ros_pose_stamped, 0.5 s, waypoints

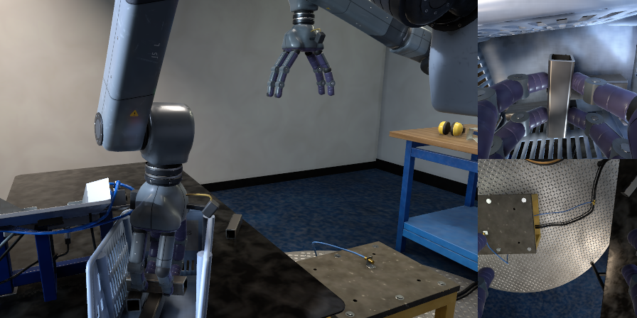R 563 89 1142, 0 0 -100, 0 100 0, 151, tips 22 -87 176, 22 87 176, -22 87 176, -22 -87 176. L 233 591 852, 5 8 -100, -86 51 0, 19, tips 22 21 175, 22 -17 174, -22 -18 175, -22 20 175. Camera -373 718 1210, 88 -41 -23, -42 -91 0
right_pose: {position: {x: 0.5629, y: 0.0895, z: 1.1418}, orientation: {x: 0.000, y: -1.000, z: 0.000, w: 0.000}}
right_gripper: {position: 0.1513}
right_thumb: {thumb_x: 0.0221, thumb_y: -0.0874, thumb_z: 0.1760}
right_index: {index_x: 0.0221, index_y: 0.0872, index_z: 0.1761}
right_middle: {middle_x: -0.0221, middle_y: 0.0872, middle_z: 0.1761}
right_ring: {ring_x: -0.0221, ring_y: -0.0872, ring_z: 0.1761}
left_pose: {position: {x: 0.2330, y: 0.5909, z: 0.8524}, orientation: {x: -0.492, y: 0.869, z: 0.023, w: 0.040}}
left_gripper: {position: 0.0187}
left_thumb: {thumb_x: 0.0221, thumb_y: 0.0211, thumb_z: 0.1747}
left_index: {index_x: 0.0221, index_y: -0.0168, index_z: 0.1743}
left_middle: {middle_x: -0.0221, middle_y: -0.0183, middle_z: 0.1747}
left_ring: {ring_x: -0.0221, ring_y: 0.0195, ring_z: 0.1749}

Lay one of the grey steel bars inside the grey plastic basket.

right_pose: {position: {x: 0.5628, y: 0.0895, z: 1.1418}, orientation: {x: 0.000, y: -1.000, z: 0.000, w: 0.000}}
left_pose: {position: {x: 0.2331, y: 0.5909, z: 0.8521}, orientation: {x: -0.492, y: 0.869, z: 0.023, w: 0.040}}
left_gripper: {position: 0.0270}
left_thumb: {thumb_x: 0.0221, thumb_y: 0.0243, thumb_z: 0.1747}
left_index: {index_x: 0.0221, index_y: -0.0210, index_z: 0.1751}
left_middle: {middle_x: -0.0221, middle_y: -0.0216, middle_z: 0.1754}
left_ring: {ring_x: -0.0221, ring_y: 0.0228, ring_z: 0.1757}
